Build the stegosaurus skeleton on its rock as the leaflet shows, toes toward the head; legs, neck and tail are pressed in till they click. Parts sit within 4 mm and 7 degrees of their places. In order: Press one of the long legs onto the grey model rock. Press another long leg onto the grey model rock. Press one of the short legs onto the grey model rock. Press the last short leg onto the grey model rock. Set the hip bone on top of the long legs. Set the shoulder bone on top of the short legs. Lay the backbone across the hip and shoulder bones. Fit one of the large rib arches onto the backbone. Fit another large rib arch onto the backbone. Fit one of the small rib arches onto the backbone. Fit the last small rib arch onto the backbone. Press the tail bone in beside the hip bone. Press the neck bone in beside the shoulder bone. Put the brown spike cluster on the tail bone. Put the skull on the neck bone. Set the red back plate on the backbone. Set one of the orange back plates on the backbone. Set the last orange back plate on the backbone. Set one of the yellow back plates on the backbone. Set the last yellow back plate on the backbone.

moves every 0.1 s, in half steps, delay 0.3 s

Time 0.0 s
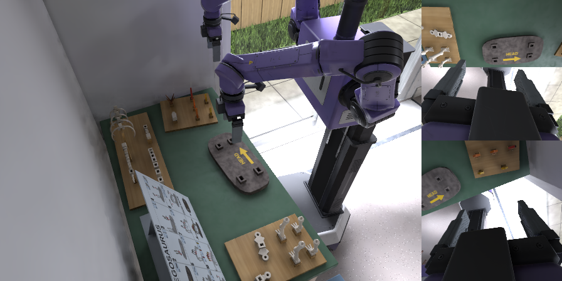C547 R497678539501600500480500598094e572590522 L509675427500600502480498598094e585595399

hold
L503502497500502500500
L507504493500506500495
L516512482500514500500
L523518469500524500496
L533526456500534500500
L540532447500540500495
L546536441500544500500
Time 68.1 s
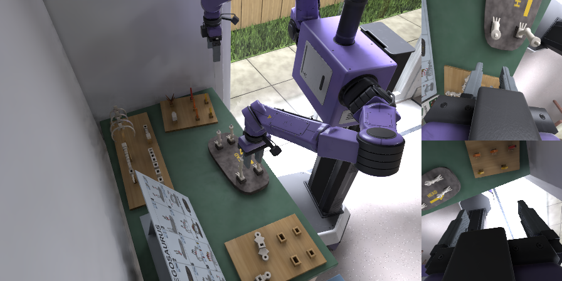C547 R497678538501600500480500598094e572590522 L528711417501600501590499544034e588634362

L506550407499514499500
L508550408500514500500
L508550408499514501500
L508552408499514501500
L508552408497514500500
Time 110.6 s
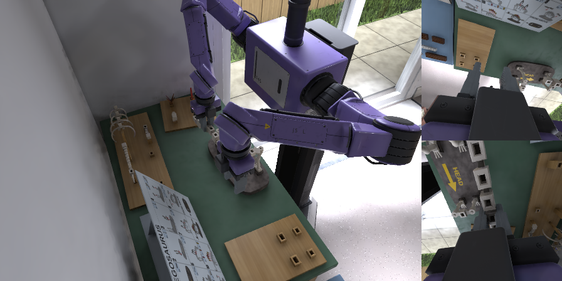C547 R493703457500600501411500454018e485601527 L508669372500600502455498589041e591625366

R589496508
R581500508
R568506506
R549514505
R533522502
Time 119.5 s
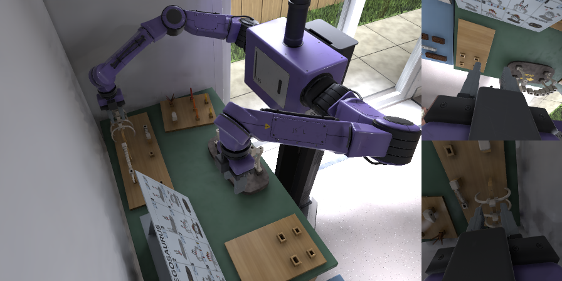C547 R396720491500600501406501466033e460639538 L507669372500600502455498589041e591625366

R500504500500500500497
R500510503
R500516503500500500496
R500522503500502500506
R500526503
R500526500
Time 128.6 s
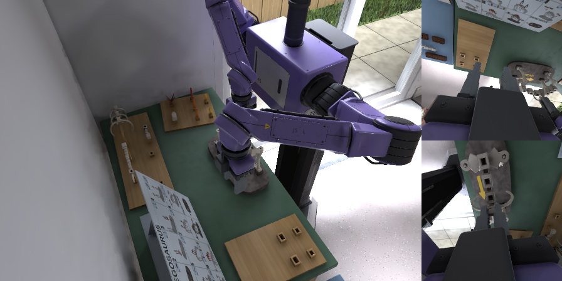C547 R519701456500600501411501454013e497596519 L508669372500600502455498589041e591625366

R500516500
R500516500
R500514500
R500512500
hold
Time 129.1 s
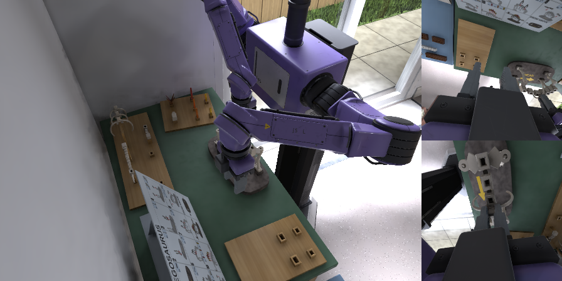C547 R519705456500600501411501454013e496597517 L508669372500600502455498589041e591625366

hold
hold
hold
R501500501500498500515
hold
hold
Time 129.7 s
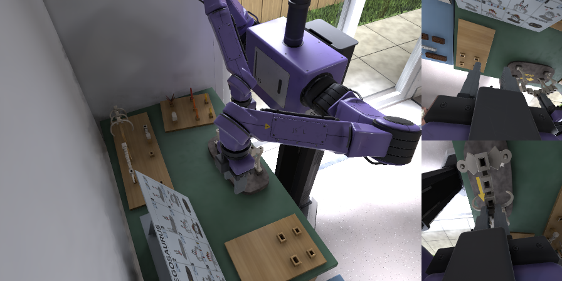C547 R519706456500600501411500454013e496597516 L508669372500600502455498589041e591625366

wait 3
R500496500
R500492500
R500482500
R500476500
R492470500500502500500
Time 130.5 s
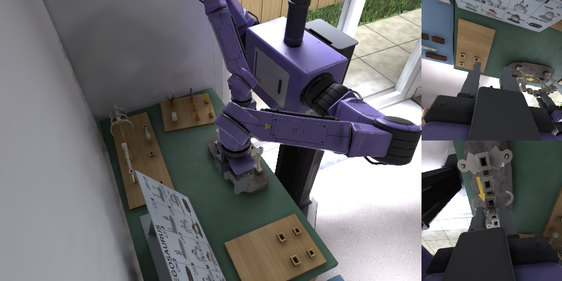C547 R519706456500600501412501453028e496597516 L508669372500600502455498589041e591625366

R483468500
R463472500
R445482501500504500500
R422492501
R409498502500506500500
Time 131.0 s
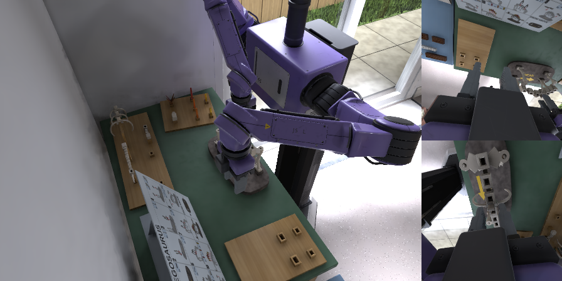C547 R518702456500600501411501454028e496596519 L508669372500600502455498589041e591625366

R400500501500506500500
R397502501500506500500
R395504499501506501500e459524518
R397504498501506501500
R395504499500506503500
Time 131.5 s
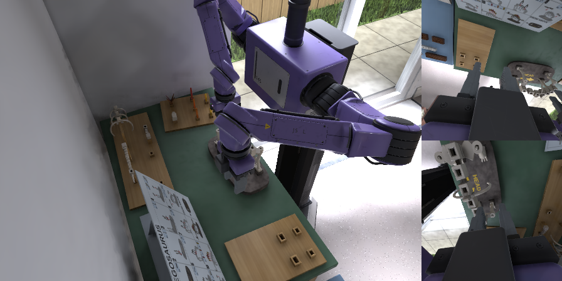C547 R502699456501600501410501457028e489599526 L508669372500600502455498589041e591625366

R397504501499506501500
R395504502499506501500
R395504502500506500500
R395504502500506500500
R395504502500506500500e469532505
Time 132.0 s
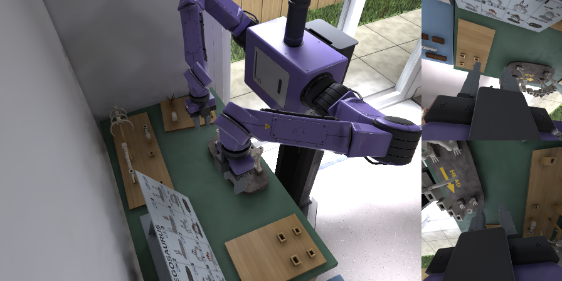C547 R481700456500600501408501461028e481604529 L508669372500600502455498589041e591625366

R397504504501506501500
R400504506500506503500
R404506519
R408510532
R413514546500502500500e473528532
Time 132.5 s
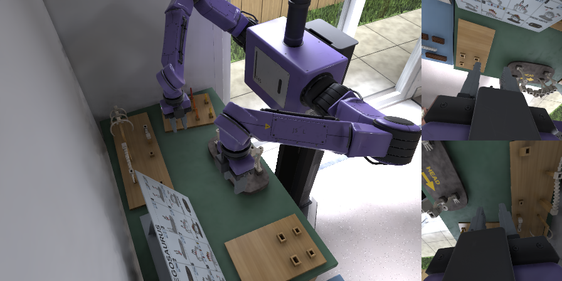C547 R460701456501600501407501464028e475610530 L507669372500600502455498589041e591625366

R415518556
R418518562
R418520562
R419518563
R420520565
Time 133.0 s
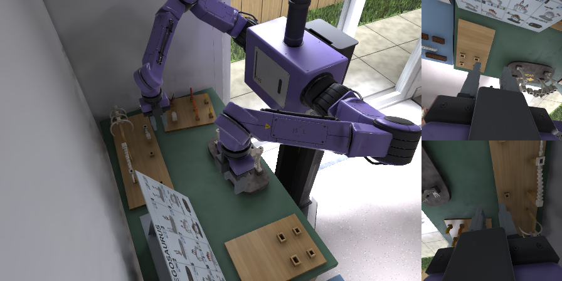C547 R444703462501600501406501466028e471615534 L508669372500600502455498589041e591625366

R420520565e481532535
R420520565
R419520563
R419518563
R420520565
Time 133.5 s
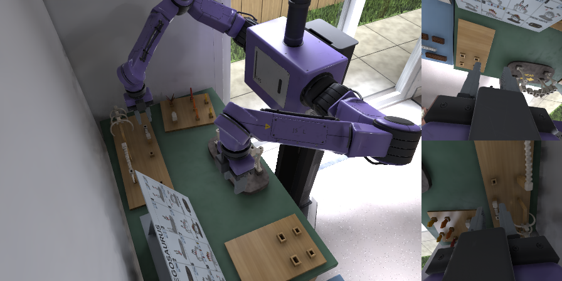C547 R425707476501600501406501466028e466622542 L508669372500600502455498589041e591625366

R419518566
R420520567
R420520567
R422520563
R425520557
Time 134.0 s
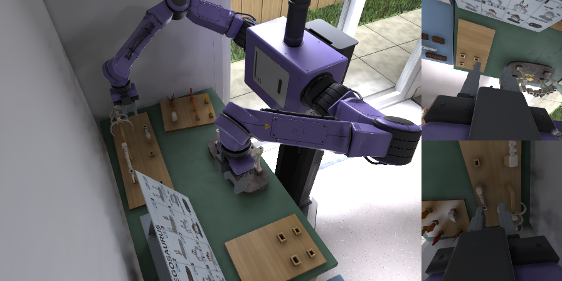C547 R411711488501600501406501466028e464627545 L508669372500600502455498589041e591625366

R437524548e486544497
R452528539
R470532527
R482536515
R493536507
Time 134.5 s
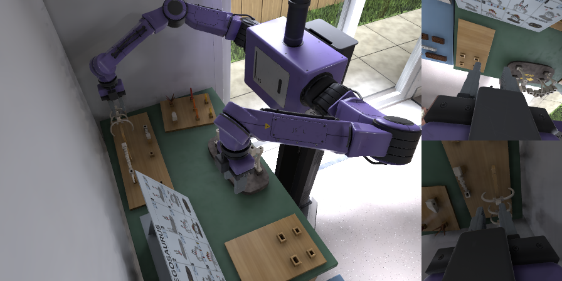C547 R395715500501600501406501466028e461635545 L507669372500600502455498589041e591625366

R497532503
R500524500
R500516500
R500510500
hold
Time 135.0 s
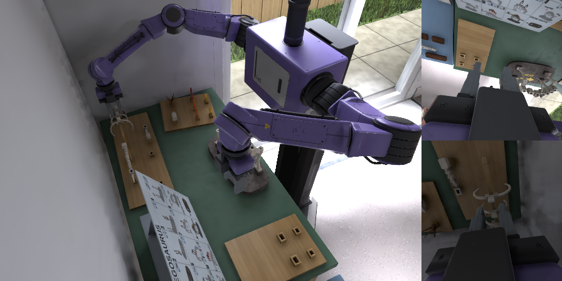C547 R391722503501600501406501466028e459641544 L507669372500600502455498589041e591625366

hold
hold
R500502500
R500506500
R500510500
R500516500
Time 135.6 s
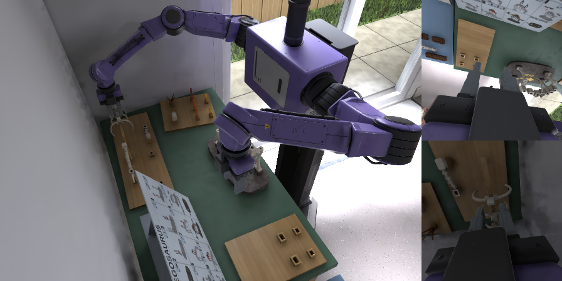C547 R391724503501600501406501466028e459642544 L507669372500600502455498589041e591625366

R500518500
R501520499
R501518499
R500514500
R500508500
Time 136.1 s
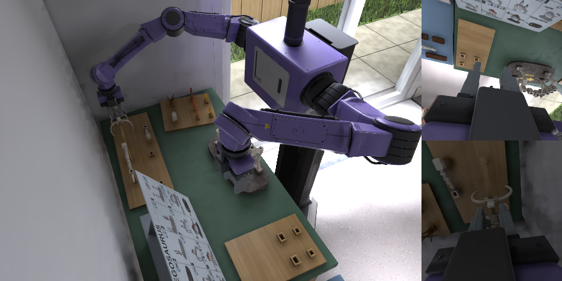C547 R391727503501600501406501466028e458643543 L507669372500600502455498589041e591625366

hold
hold
hold
R501500501499500501472
hold
hold
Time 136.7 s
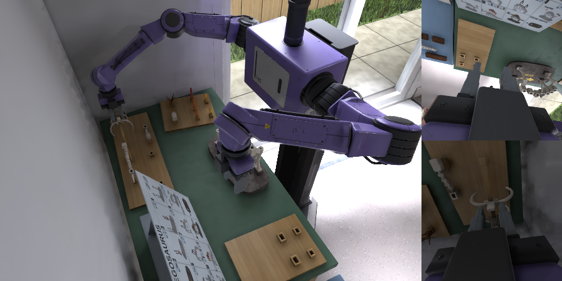C547 R391729503501600501406501466028e458644543 L507669372500600502455498589041e591625366

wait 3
R500498500
R500494500
R500488500
R500480500
R500472500
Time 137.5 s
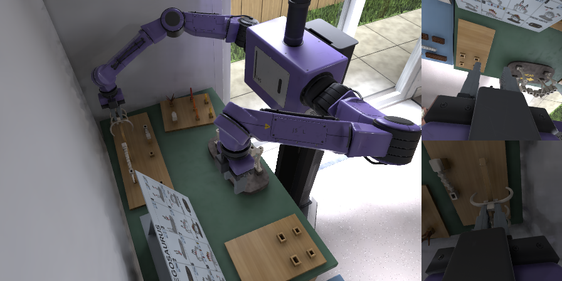C547 R391729503500600501406500466013e458644544 L507669372500600502455498589041e591625366

R500462500
R500448500
R500438500
R500428500
R500422500
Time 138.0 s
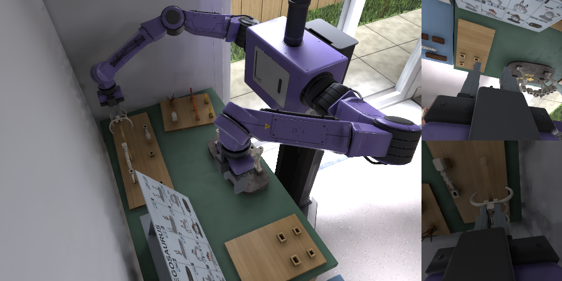C547 R391725503500600501406500466013e459642544 L507669372500600502455498589041e591625366

R501418499e510472507
R507418496
R518428487501498499500
R531438478
R551454464501496499500
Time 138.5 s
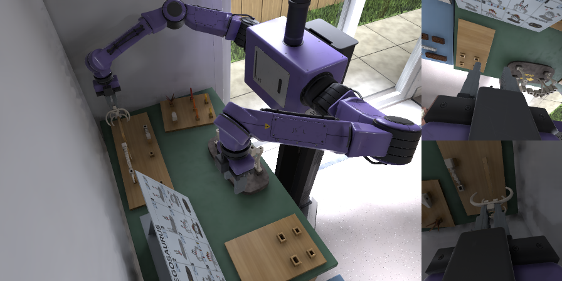C547 R391711503500600501406500466013e460635545 L507669372500600502455498589041e591625366

R565464452
R577474444500496500500
R581478440499494499500
R584480437499494499500e517466503
R584480437499494499500
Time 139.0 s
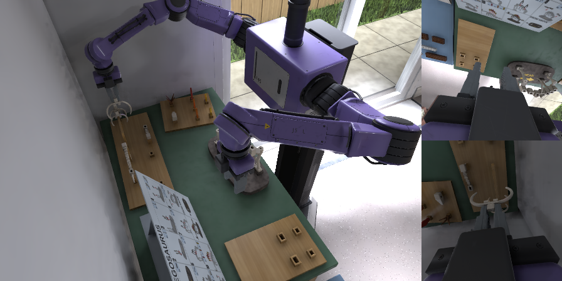C547 R400698497500600501407500465013e464626547 L507669372500600502455498589041e591625366

R584480437500494500500
R585480436500494500500
R585480436501494499500
R585480436500494497500e516474479
R585480436
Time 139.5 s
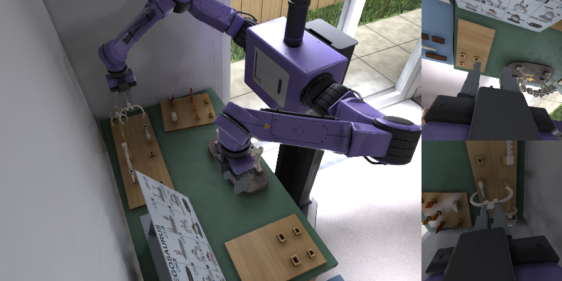C547 R415695486500600501408500461013e467620547 L507669372500600502455498589041e591625366

R584480437499494499500
R584480437
R584480437500494500500
R587480440500494500500
R588482447e520478472
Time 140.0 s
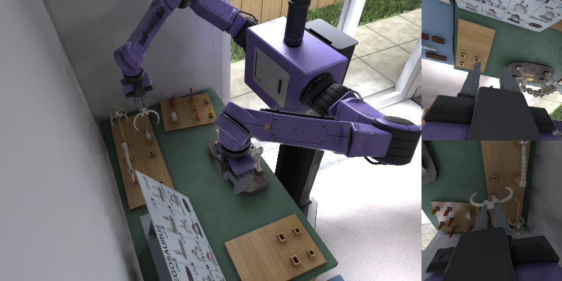C547 R432691473500600501409501458013e471614543 L507669372500600502455498589041e591625366

R592482457499496499500
R595484471
R598484485
R602486498
R606484502
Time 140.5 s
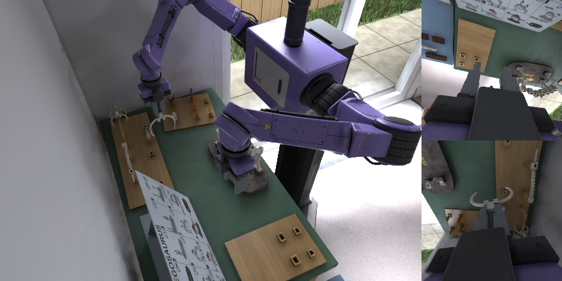C547 R451686460500600501411500454013e477608536 L508669372500600502455498589041e591625366

R607484506
R607484506e534470509
R606486508
R603486508
R602488509
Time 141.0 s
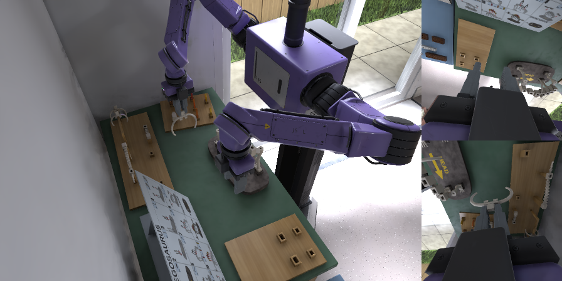C547 R472683459500600500411500454013e484600538 L508669372500600502455498589041e591625366

R600490511
R599492512
R597496516e532480504
R592498519e517490506
R583504519e504498504
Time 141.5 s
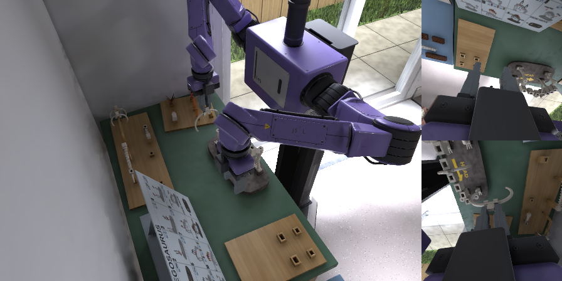C547 R492681461500600500411500454013e492595539 L508669372500600502455498589041e591625366

R573510517
R558520513
R542532509e502500484
R525544506
R513554504
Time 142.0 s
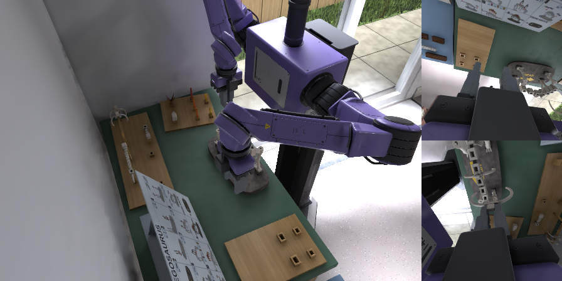C547 R510681464500600500411500454013e495593540 L508669372500600502455498589041e591625366

R503558503
R501560501
R500556500
R500550500
R500538500
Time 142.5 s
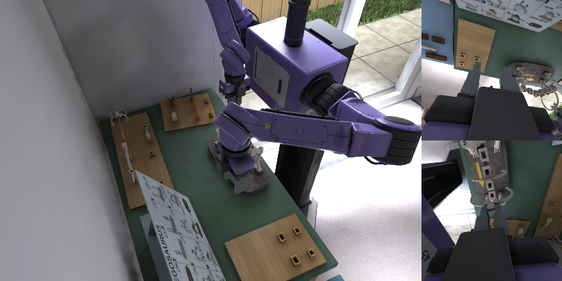C547 R514691465501600501411501454013e494594534 L507669372500600502455498589041e591625366

R501526501
hold
hold
hold
R500500500
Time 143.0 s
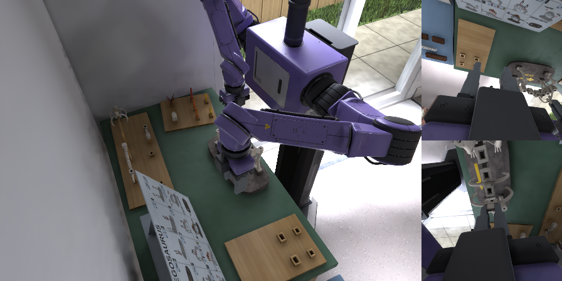C547 R514700465500600501411501454013e493595530 L508669372500600502455498589041e591625366

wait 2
R499502501
R497504500
R497506500
R497508500
R497510500
R499512501
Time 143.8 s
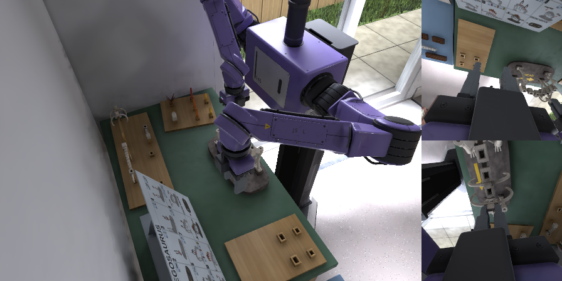C547 R514700465500600501411501454013e493595529 L508669372500600502455498589041e591625366

R500514500
R500516500
R500516500
R500516500
R501514501
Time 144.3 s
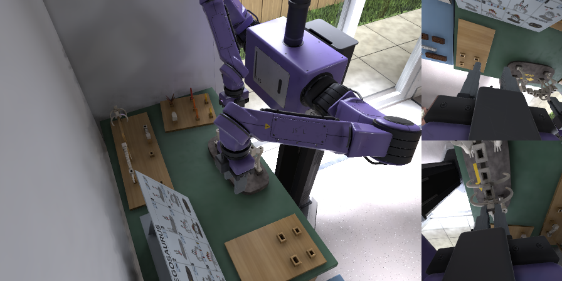C547 R514703465501600501411501454013e493595528 L508669372500600502455498589041e591625366

R501514501
R501514501e494506489
R500516500
R500516500
R500516500
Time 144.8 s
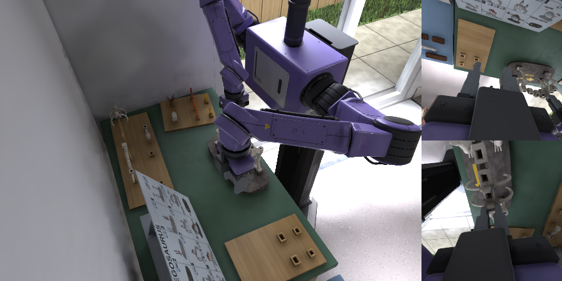C547 R514706465500600501411501454013e493596526 L508669372500600502455498589041e591625366

R500512500
R499510501
hold
hold
hold
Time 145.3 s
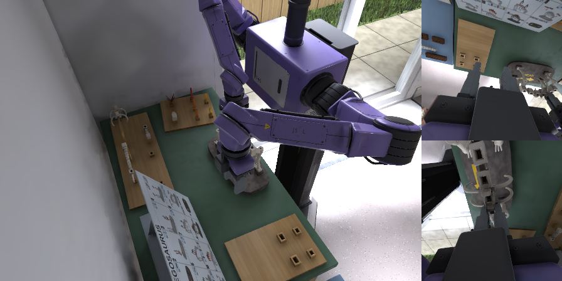C547 R514709465500600501411501454013e492597523 L508669372500600502455498589041e591625366

R500500500
hold
hold
R500500500501500501514
hold
R500500500500500500507
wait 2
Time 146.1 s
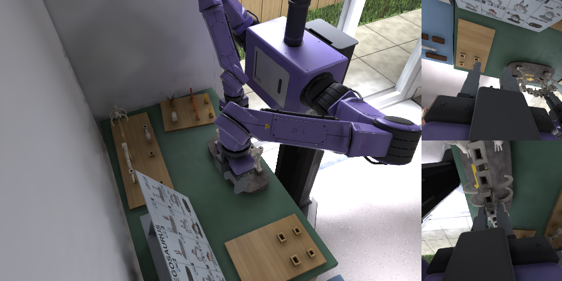C547 R514709465500600501411501454027e493597523 L508669372500600502455498589041e591625366

hold
R500496500
R500490500
R500482500
R500474500
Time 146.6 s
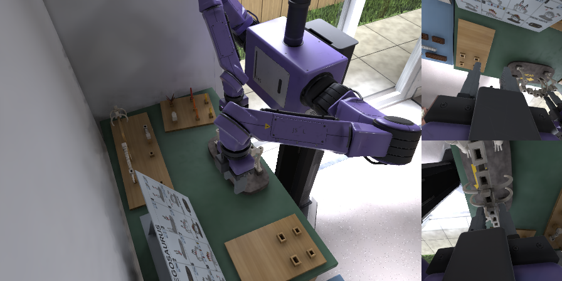C547 R514709465500600501411501454028e492597523 L507669372500600502455498589041e591625366

R496466501
R492464500
R476468498
R456474495500502500500
R432484494500504500500
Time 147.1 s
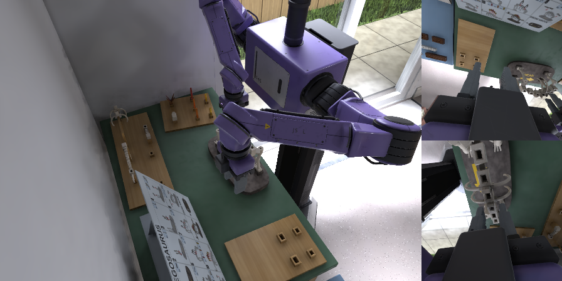C547 R513704465500600501411501454028e492596527 L508669372500600502455498589041e591625366

R412492491500506500500e467520521
R402498489501506501500
R397502489501506501500
R394502489501506501500
R393502488500506500500
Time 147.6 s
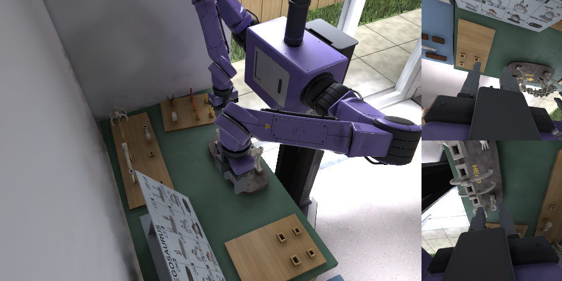C547 R500701464501600501410501456028e488598532 L508669372500600502455498589041e591625366

R393502488500508500500e465530507
R393502488
R393502488500508503500
R393502488500506503500
R393502488500508503500
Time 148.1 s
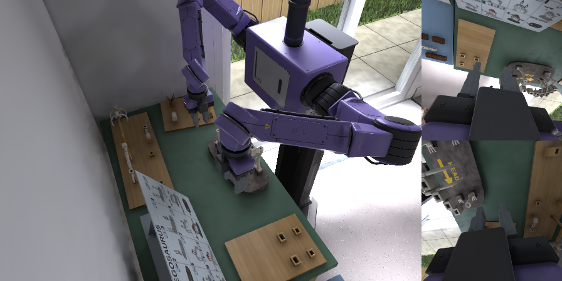C547 R481701461501600501408501460028e482602533 L508669372500600502455498589041e591625366

R395502488499506501500e469536494
R398504499500506500500
R401504511
R405508529499504501500
R409510545
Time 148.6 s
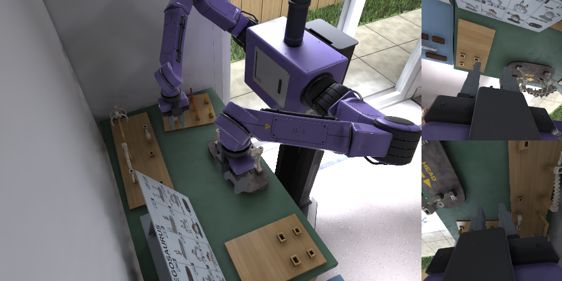C547 R460701459501600501407501464028e476609532 L508669372500600502455498589041e591625366

R415514559
R418516564
R420518567e478528544
R422518569
R422518569
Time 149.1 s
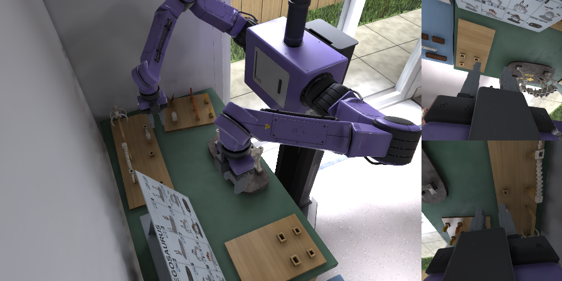C547 R439704467500600500406501466028e470615538 L508669372500600502455498589041e591625366

R420518570
R420520570
R420518570
R422520572e486536528
R422518572
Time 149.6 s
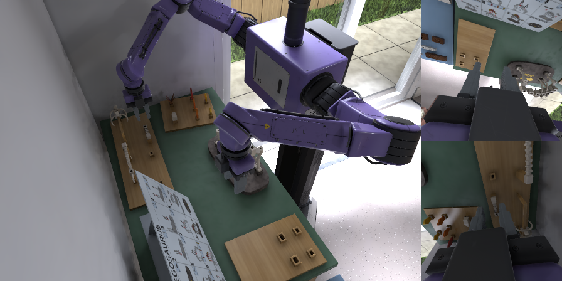C547 R423707481500600500406500466028e466621546 L508669372500600502455498589041e591625366

R422518572
R422516572
R422516569
R422516569
R422516566
